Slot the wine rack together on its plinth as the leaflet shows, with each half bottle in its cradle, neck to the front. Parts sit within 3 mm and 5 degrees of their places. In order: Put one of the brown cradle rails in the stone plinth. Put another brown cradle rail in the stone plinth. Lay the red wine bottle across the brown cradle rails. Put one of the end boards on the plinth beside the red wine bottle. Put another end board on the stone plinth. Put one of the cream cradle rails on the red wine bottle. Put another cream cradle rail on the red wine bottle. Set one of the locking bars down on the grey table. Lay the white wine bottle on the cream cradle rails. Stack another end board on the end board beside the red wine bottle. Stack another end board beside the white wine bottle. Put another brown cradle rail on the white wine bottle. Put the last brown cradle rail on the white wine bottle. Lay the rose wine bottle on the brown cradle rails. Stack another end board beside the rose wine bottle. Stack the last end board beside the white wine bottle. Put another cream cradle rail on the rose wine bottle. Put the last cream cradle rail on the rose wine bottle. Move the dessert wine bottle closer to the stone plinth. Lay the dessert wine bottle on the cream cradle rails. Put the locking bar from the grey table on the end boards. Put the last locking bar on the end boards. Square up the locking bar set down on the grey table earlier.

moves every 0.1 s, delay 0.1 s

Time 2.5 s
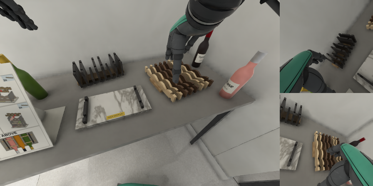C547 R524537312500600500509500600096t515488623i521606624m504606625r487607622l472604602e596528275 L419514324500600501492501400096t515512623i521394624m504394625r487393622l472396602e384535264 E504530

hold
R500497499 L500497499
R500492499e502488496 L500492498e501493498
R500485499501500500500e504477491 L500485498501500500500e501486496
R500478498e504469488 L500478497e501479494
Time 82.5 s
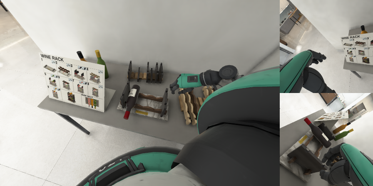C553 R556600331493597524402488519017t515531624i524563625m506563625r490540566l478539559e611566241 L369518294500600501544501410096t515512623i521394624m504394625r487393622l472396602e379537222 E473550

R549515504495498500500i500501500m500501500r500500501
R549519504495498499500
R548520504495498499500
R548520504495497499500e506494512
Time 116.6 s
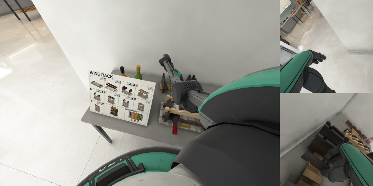C552 R571640396501600502600499491008t515536625i523559625m506558625r491540558l479540553e549576313 L368519297500600501544501410096t515512623i521394624m504394625r487393622l472396602e380539227 E473550

R500483501r499501499l500501499
R500465500
R501452499
R503449496499501500500r500502499
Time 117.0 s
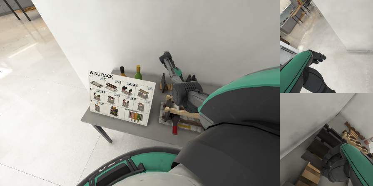C552 R571633396501600503600499491008t515536625i523559625m506558625r490541557l478541551e549577311 L368519297500600501544501410096t515512623i521394624m504394625r487393622l472396602e380539227 E473550

R509449491
R516453484500501501500
R524463474500501501500
R530474467499501500500e517517481
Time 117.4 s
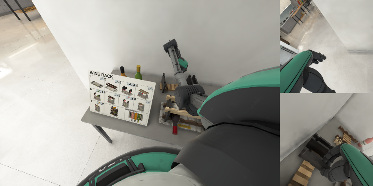C552 R575612392501600503600500490008t515536625i523559625m506558625r490543556l478541551e553579309 L368519297500600501544501410096t515512623i521394624m504394625r487393622l472396602e380539227 E473550

R535486463499501500500e507520477
R536494461e497521475
R537499460499501500500e490520475
R537500460e486516477
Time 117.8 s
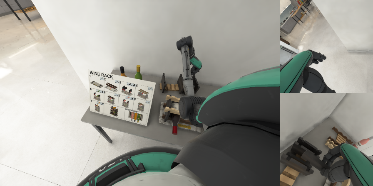C552 R588604377500600503599500489008t515536625i523559625m506558625r490543556l478541551e556587300 L368519297500600501544501410096t515512623i521394624m504394625r487393622l472396602e380539227 E473550

R538501459499501500500e491514478
R538502459499502500500
R538502459
R538501460
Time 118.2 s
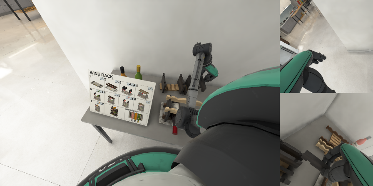C552 R604604360500600502599501487008t515536625i523559625m506558625r490543556l478541551e553594290 L368519297500600501544501410096t515512623i521394624m504394625r487393622l472396602e380540227 E473550

R538501460
R537501460499501500500
R537500460t499510497i500496499
R537500460500501500500
